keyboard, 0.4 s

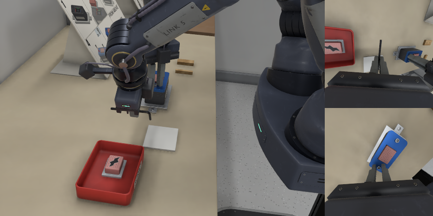R 8 448 820, 0 100 0, 88 0 48, 15. L -39 432 649, 5 91 42, 11 -42 90, 4. Base. Camera 521, 3 54 84, 100 -6 0

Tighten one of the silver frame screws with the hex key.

R> q46 L> x4
